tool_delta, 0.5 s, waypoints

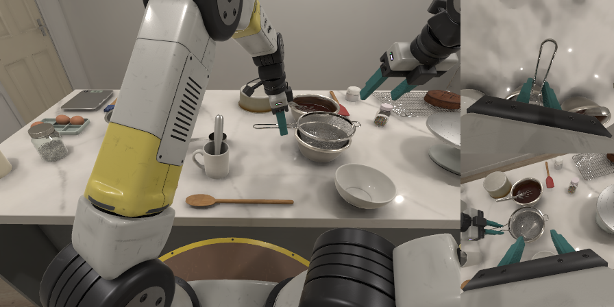R 366 231 545, 1 82 57, 100 0 -1, 65. L 174 406 674, 29 95 7, 2 -8 100, 25. Camera 506, 0 60 80, 100 0 0

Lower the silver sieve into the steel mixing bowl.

R500500500 L504499513500499500475
